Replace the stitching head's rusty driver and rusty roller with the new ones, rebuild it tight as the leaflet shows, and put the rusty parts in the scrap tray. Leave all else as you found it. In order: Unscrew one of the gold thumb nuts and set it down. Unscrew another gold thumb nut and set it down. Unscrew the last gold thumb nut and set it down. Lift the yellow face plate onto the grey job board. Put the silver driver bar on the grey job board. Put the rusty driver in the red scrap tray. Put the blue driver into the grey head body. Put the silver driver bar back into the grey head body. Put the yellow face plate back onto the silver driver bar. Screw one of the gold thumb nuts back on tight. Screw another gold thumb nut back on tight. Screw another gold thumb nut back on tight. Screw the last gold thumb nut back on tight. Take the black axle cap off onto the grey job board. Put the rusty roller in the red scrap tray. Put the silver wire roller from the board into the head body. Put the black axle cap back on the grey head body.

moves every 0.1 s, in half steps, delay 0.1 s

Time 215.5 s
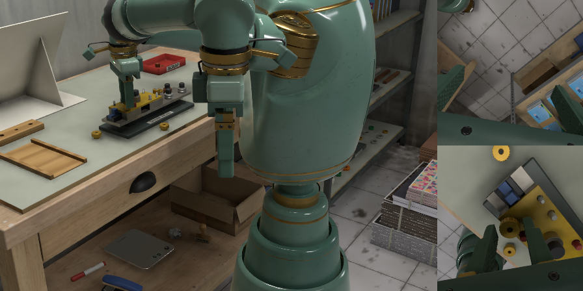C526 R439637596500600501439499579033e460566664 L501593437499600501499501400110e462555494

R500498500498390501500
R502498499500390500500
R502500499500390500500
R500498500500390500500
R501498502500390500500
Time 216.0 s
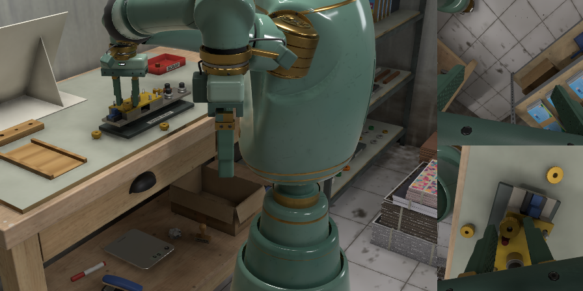C526 R439637596500600500401500488033e460561663 L501593436499600501499501400110e462555494

R500498500500390500500
R500500500500390500500
R502500499500390500500
R502498499500390500500
R500498500500390500500
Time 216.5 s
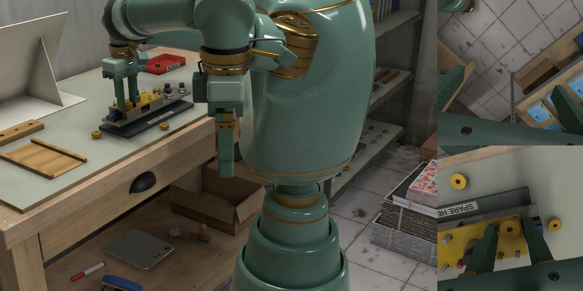C526 R439637596500600500460500408033e461558662 L501593436499600501499501400110e462555494

R500498500500388500500
R501500502500388500500
R503500501500398500500
R502498499501434502500
hold
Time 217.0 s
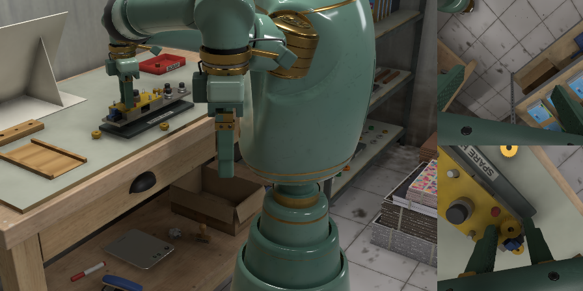C526 R439637596500600500553500415033e461556661 L501593437499600501499501400110e462555494

hold
R501500502500500500480
hold
hold
hold
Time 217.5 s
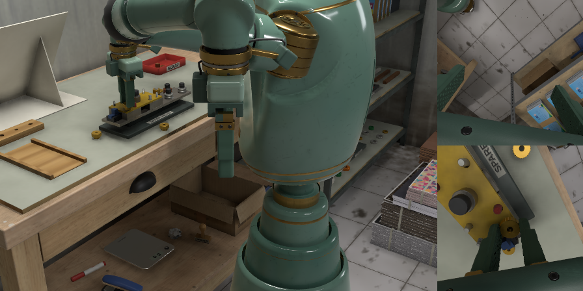C526 R439637596500600500557500418023e461556661 L501593436499600501499501400110e462555494

R500500500500508500500
R500500500500548500500
R501500502500588500500
R501500502499606498500
R501500502499610498500
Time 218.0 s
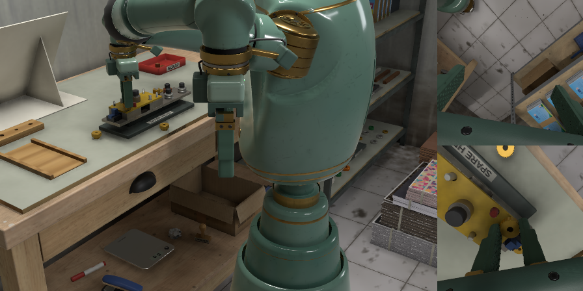C526 R439637596500600500517500401023e461557661 L501593436499600501499501400110e462555494

R501500502500612500500
R500500500500610500500
R500500500500610500500
R501500502500610500500
R501500502500612500500
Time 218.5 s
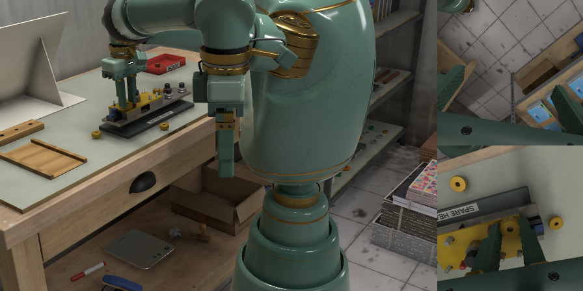C526 R439637596500600500423500436023e461560662 L501593437499600501499501400110e462555494

R501500502500612500500
R501500502500612500500
R501500502500612500500
R501500502500610500500
R501500502500610500500
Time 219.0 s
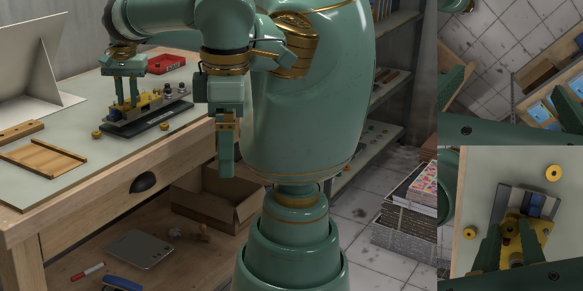C526 R439637596500600500406500534023e460564663 L501593436499600501499501400110e462555494

R501500502500612500500
R501500502500612500500
R499500503500612500500
R499500503500610500500
R499500503500612500500
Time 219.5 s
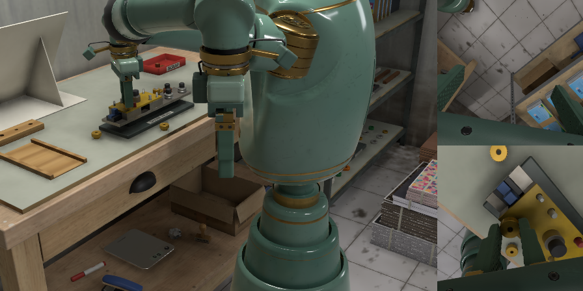C526 R439637596500600500482500598023e460569665 L501593436499600501499501400110e462555494

R499500503500612500500
R499500503500612500500
R499500503500610500500
R499500503500610500500
R499500503500610500500
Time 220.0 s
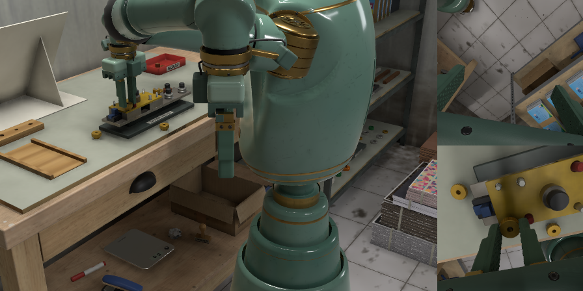C526 R439637596500600500576500565023e460575665 L501593436499600501499501400110e462555494

R499500503500610500500
R499500503500610500500
R499500503500612500500
R499500503500604500500
R499500503500566500500
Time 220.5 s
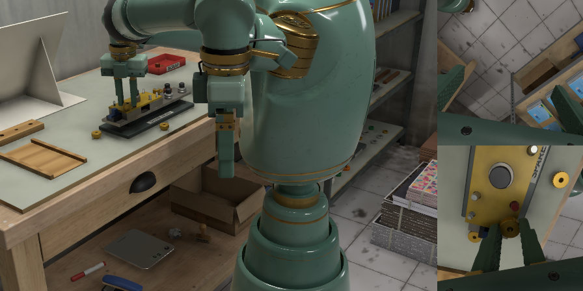C526 R439637596500600500595500469023e460582666 L501593436499600501499501400110e462555494

hold
hold
hold
R499500503500500500514
R499500503500500500510
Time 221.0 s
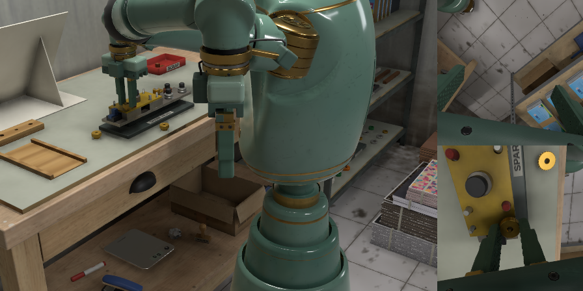C526 R439637596500600500587500450026e460583666 L501593436499600501499501400110e462555494

hold
hold
R502498499500474500500
R502498499500430500500
R502498499500398500500
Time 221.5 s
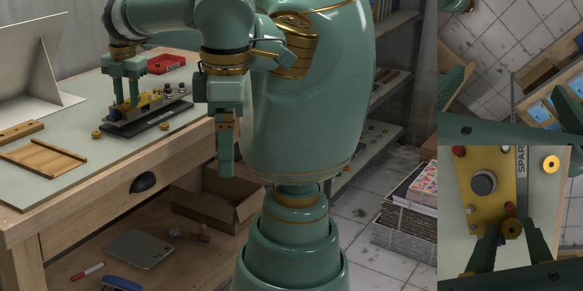C526 R439637596500600500596500472033e460581666 L501593436499600501499501400110e462555494

R502498499500390500500
R503498501500390500500
R501498502500388500500
R500498500500390500500
R500498500498390501500
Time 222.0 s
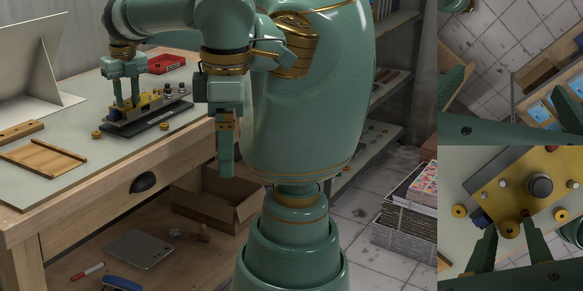C526 R439637596500600500573499569033e460574665 L501593437499600501499501400110e462555494

R500500500498388501500
R502500499500390500500
R502498499501390502500
R500498500500390500500
R501498502500390500500
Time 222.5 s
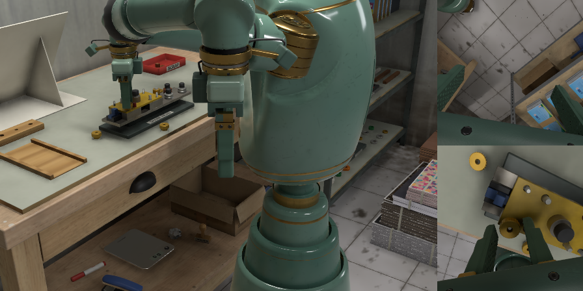C526 R439637596500600500478500597033e460568664 L501593436499600501499501400110e462555494

R501498502500388500500
R500498500500388500500
R502500499500390500500
R502500499500390500500
R500500500500390500500
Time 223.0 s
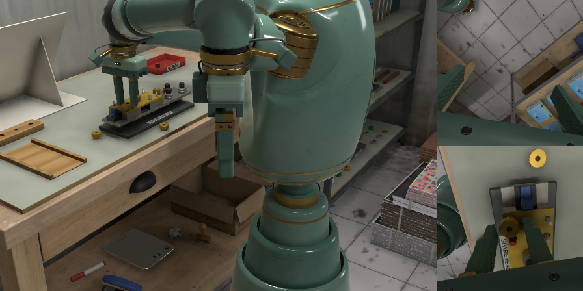C526 R439637596500600500404500530033e460563663 L501593436499600501499501400110e462555494

R500498500500388500500
R501498502500390500500
R502498499500390500500
R500498500500390500500
R500500500500390500500
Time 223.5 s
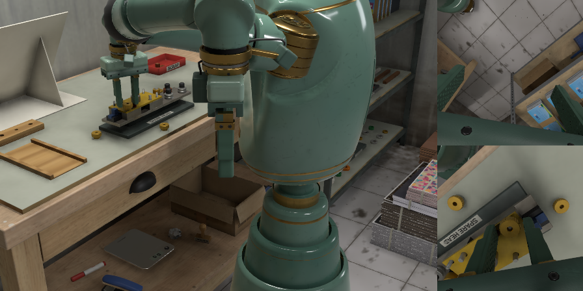C526 R439637596500600500426500432033e461559662 L501593436499600501499501400110e462555494

R500500500500390500500
R503500501500390500500
R502498499500388500500
R502498499500388500500
R500500500500390500500
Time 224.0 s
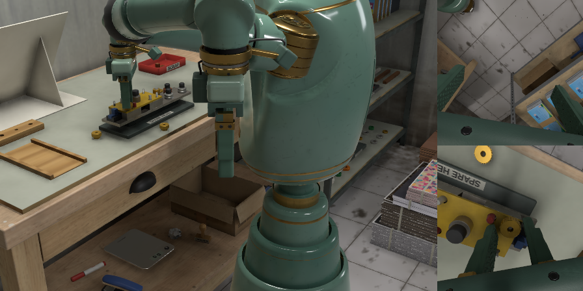C526 R439637596500600500521500402033e461557661 L501593436499600501499501400110e462555494

R501500502500414500500
R501498502500460500500
R500498500500490500500
hold
R502500499502502499480
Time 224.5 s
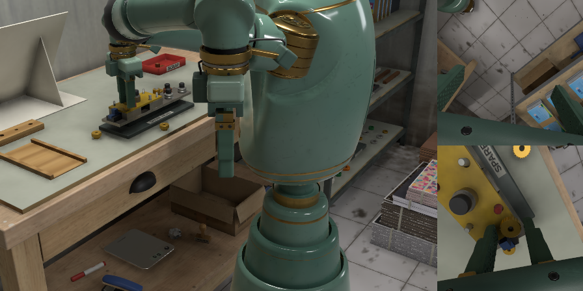C526 R439637596500600500557500418033e461556661 L501593436499600501499501400110e462555494

R503500501
R501500502500500500500
hold
R501500502500526500500
R501500502500570500500
R501500502500598500500
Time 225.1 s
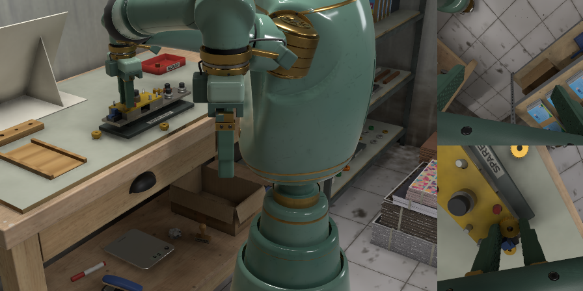C526 R439637596500600500544500410023e461556661 L501593436499600501499501400110e462555494

R501500502500610500500
R501500502500612500500
R501500502500612500500
R501500502500610500500
R501500502500612500500
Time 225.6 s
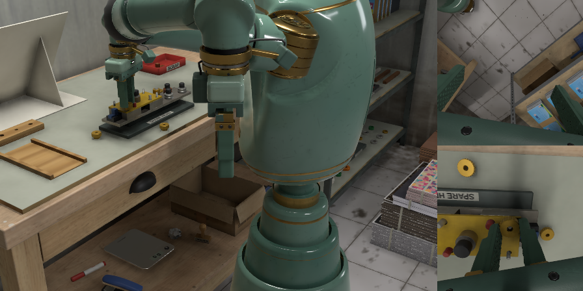C526 R439637596500600500446500416023e461559662 L501593436499600501499501400110e462555494

R500500500500610500500
R500500500500612500500
R500500500500610500500
R500500500500610500500
R500500500500612500500
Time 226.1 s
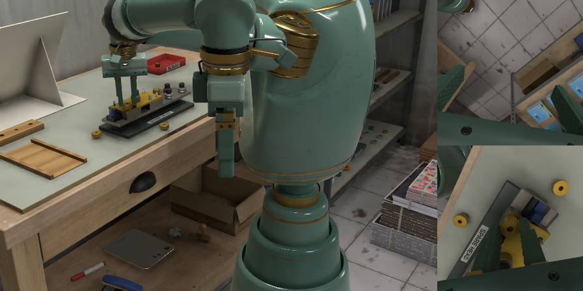C526 R439637596500600500400500504023e460563663 L501593436499600501499501400110e462555494

R500500500500610500500
R500500500498610501500
R500500500498612501500
R498500501500610500500
R498500501500612500500
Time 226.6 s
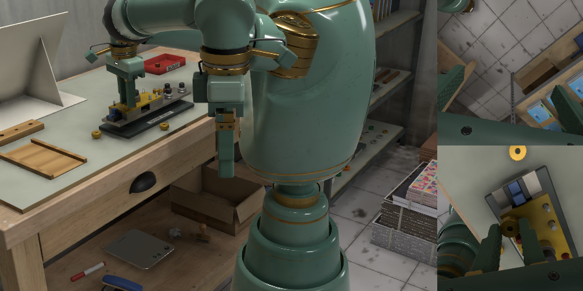C526 R439637596500600500452500588023e460567664 L501593436499600501499501400110e462555494

R498500501500610500500
R498500501500610500500
R499500503500612500500
R499500503500610500500
R499500503500612500500
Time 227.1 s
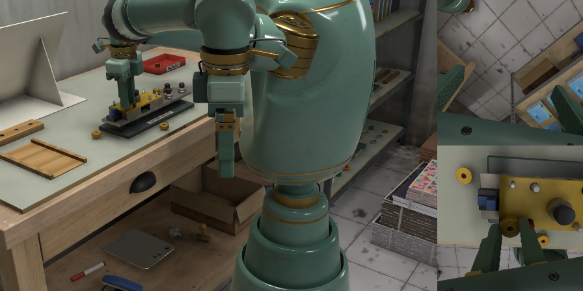C526 R439637596500600500552500586023e460573665 L502593436499600501499501400110e462555494

R499500503500610500500
R499500503500610500500
R499500503500610500500
R499500503500612500500
R499500503500612500500
